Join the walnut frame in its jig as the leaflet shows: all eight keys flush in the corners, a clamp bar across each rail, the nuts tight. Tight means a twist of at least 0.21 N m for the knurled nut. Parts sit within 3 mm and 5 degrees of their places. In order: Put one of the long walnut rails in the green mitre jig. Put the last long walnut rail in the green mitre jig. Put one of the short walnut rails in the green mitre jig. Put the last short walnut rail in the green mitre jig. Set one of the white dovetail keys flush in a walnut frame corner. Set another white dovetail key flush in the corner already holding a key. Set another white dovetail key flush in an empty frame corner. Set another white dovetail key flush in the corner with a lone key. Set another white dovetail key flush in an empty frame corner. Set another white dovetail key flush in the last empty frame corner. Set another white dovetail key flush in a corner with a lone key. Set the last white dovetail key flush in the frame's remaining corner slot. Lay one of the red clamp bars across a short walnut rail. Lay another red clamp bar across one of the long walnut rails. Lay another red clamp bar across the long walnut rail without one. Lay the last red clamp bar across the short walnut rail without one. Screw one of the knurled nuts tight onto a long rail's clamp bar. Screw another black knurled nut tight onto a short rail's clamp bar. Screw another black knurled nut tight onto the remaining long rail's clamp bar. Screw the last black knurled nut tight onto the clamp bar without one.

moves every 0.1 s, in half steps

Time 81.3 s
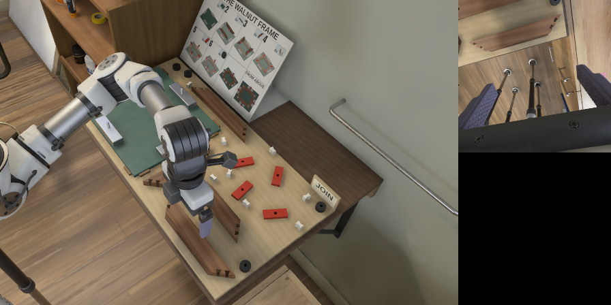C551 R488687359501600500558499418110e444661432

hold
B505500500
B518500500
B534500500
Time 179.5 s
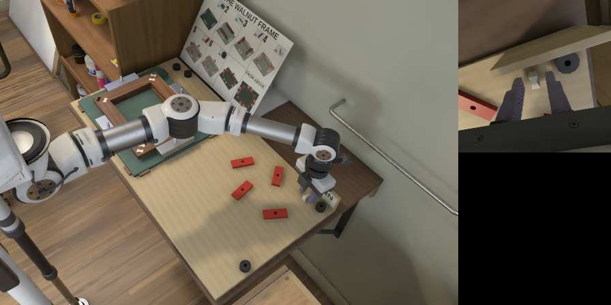C551 R568749410501600500553499415030e479688428

hold
hold
hold
hold
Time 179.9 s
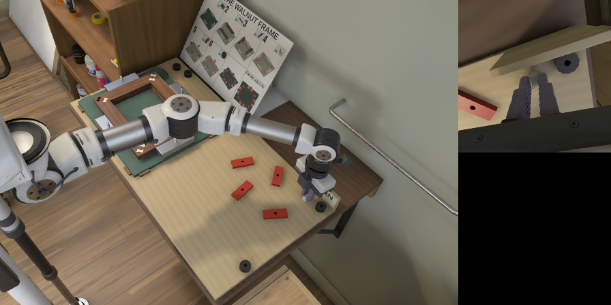C551 R568749410501600500553499415011e479688428

hold
R500498500
R500478500
R500458500
R500454500
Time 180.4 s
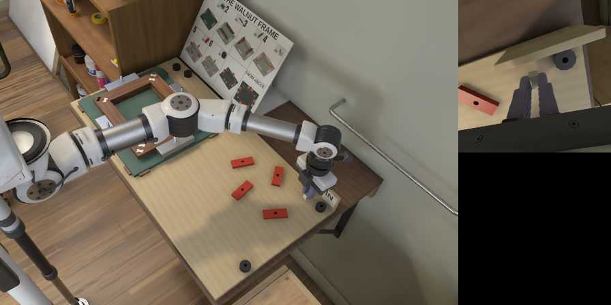C551 R568744410501600500553499415011e479686428

R500466500
R500482500
hold
hold
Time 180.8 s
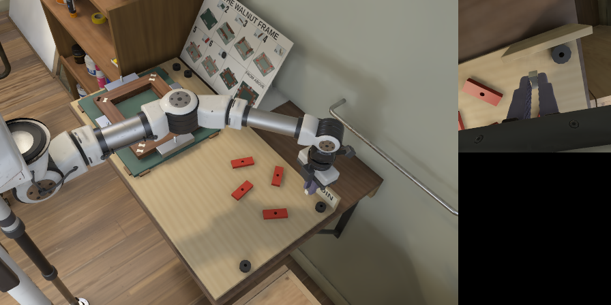C551 R568740410501600500553499415011e479683428

hold
R493480504
R479460513500496500500
R447450530500490500500
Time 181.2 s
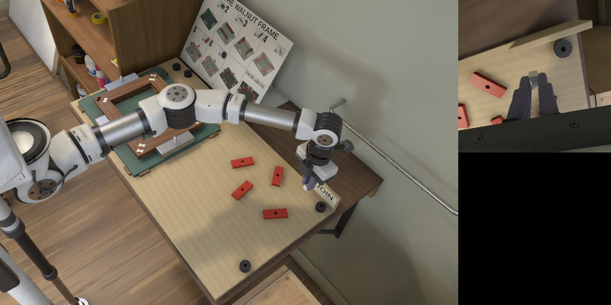C551 R565734412501600500555499416011e477681430

R413456545500486500500e430482592
R393468557500484500500
R385482561498482501500
R383492560497482503500
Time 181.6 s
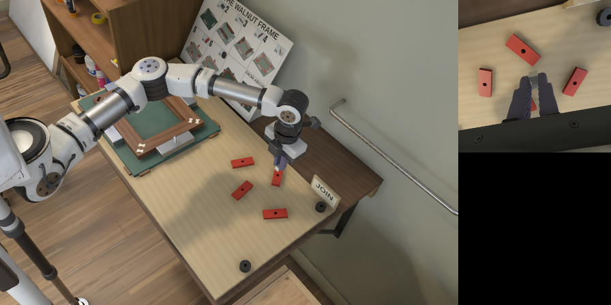C551 R543729424502600500564499423011e459678451

R381498560499482504500
R381500560499482502500
R381500560499482502500
R381500560499480502500
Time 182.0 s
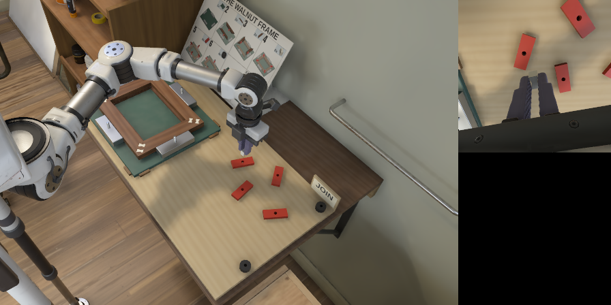C551 R519728436502600500573499432011e436677465

R381500562499480502500
R383500562499482502500
R383500560499482502500
R383500560499482502500
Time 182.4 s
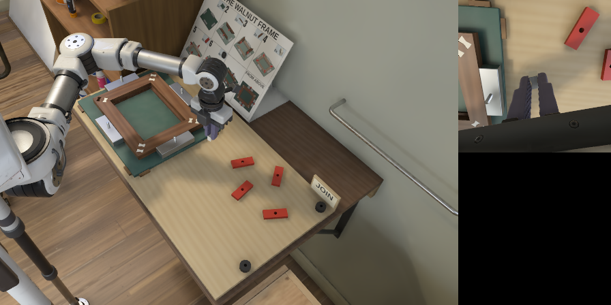C551 R495728449501600501582499443011e410677471

R383500560499482502500e370512502
R381502560499482502500
R383502560499482502500
R383500562500482500500
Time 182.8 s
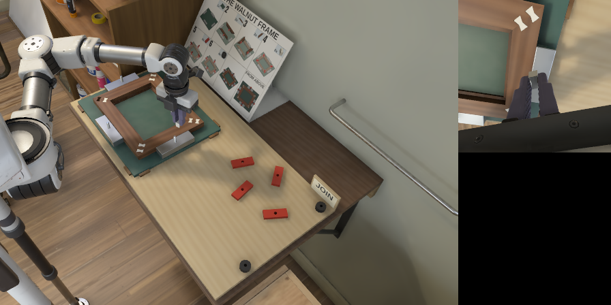C551 R471728463501600501589500454011e383679470

R383500560500480500500
R383500560499480502500
R385500561499482502500
R385500561500482500500
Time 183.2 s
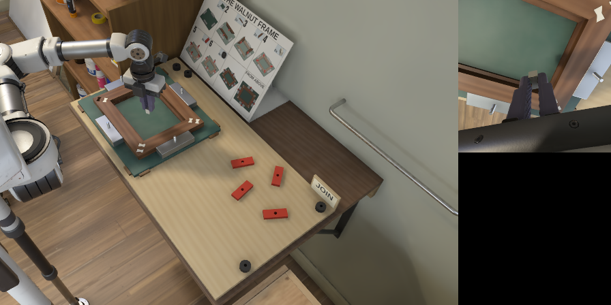C551 R446728476501600500594499467011e359681462

R384500559500482500500
R384500559499482502500
R385502561501482502500
R385510561502482501500
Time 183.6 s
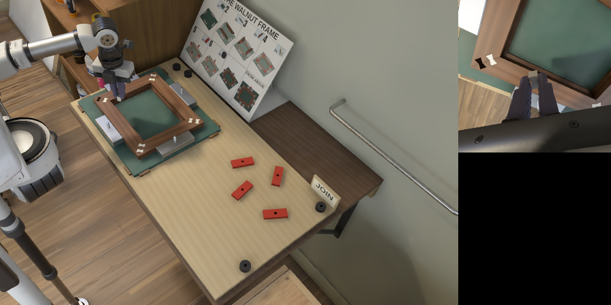C551 R422729489500600501598500479011e342682451

R388520558500482500500
R406534547500484500500
R431544535501488502500e475528473
R462542522
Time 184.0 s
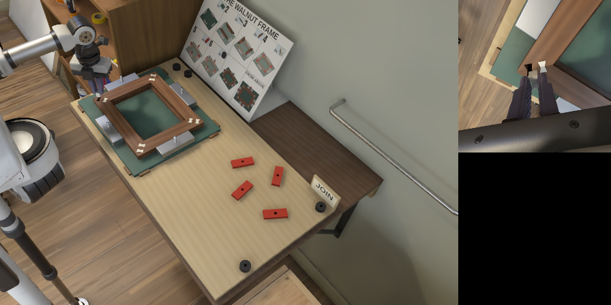C551 R404736498500600501599500490011e333687442

R487536509
R498526501500500500500
R501520498
R500518500
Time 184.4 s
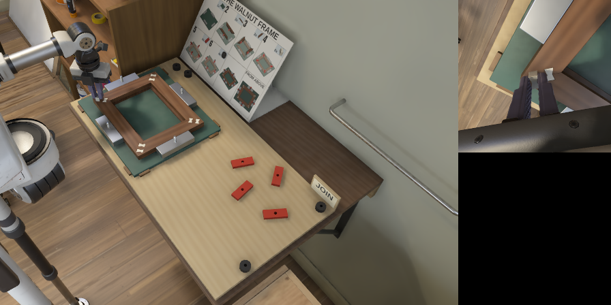C551 R403741498500600501599500490011e333690441

R500518500
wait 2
R500500500
hold
R500500500500500500517
hold
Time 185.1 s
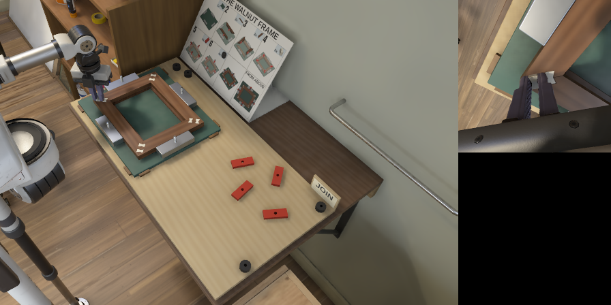C551 R403743499500600501599500490011e333691441

hold
hold
hold
hold
R502498501
